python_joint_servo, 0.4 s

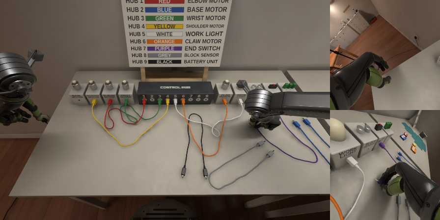R joints 95 56 -124 111 -127 87 -40, 440 -367 14, 3 1 -100, 26 -96 0, 6, tips 15 36 124, 24 58 125, 6 57 125, -10 40 62, -21 40 56. L joints 121 72 -127 121 -113 104 -45, 384 427 144, 3 -1 -100, -1 -100 1, 23, tips 15 -28 124, 23 -65 125, 6 -66 125, -10 -40 66, -22 -40 59. Torso joints 388. Base. Head 0 52. Camera 97 1 550, 62 0 -79, 0 -100 0
right.servo_j([1.660, 0.979, -2.160, 1.934, -2.214, 1.516, -0.707])
right.gripper.move(0.006)
right.move_thumb(0.015, 0.036, 0.124)
right.move_index(0.024, 0.058, 0.125)
right.move_middle(0.006, 0.057, 0.125)
right.move_ring(-0.010, 0.040, 0.062)
right.move_little(-0.021, 0.040, 0.056)
left.servo_j([2.106, 1.251, -2.211, 2.107, -1.967, 1.819, -0.790])
left.gripper.move(0.023)
left.move_thumb(0.015, -0.028, 0.124)
left.move_index(0.023, -0.065, 0.125)
left.move_middle(0.006, -0.066, 0.125)
left.move_ring(-0.010, -0.040, 0.066)
left.move_little(-0.022, -0.040, 0.059)
torso.move(0.388)
base.move(0.000, 0.000, 0.000)
head.move(0.000, 0.906)

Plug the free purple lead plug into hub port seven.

right.servo_j([1.708, 1.002, -2.140, 1.966, -2.182, 1.557, -0.739])
right.gripper.move(0.000)
right.move_thumb(0.017, 0.055, 0.117)
right.move_index(0.022, 0.047, 0.121)
right.move_middle(0.006, 0.048, 0.121)
right.move_ring(-0.010, 0.041, 0.057)
right.move_little(-0.021, 0.040, 0.053)
left.servo_j([2.107, 1.252, -2.211, 2.108, -1.968, 1.820, -0.789])
left.move_thumb(0.016, -0.027, 0.124)
left.move_index(0.024, -0.066, 0.125)
left.move_middle(0.006, -0.065, 0.125)
left.move_little(-0.021, -0.040, 0.059)
